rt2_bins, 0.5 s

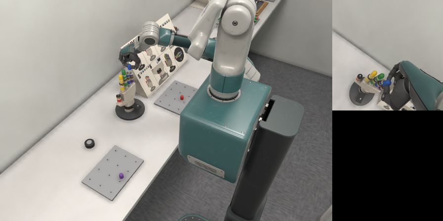R 562 -294 1033, 1 1 -100, 100 -3 1, 5, tips 17 32 106, 18 60 108, 7 45 63, -10 43 56, -22 42 51. Base. Camera -84 516 1809, 35 -61 -71, -87 -50 0

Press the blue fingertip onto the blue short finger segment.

0 145 121 115 128 128 128 255 128 128 128 128 128 128 128 128 128 128 128 128 128 128 128 128 128 128
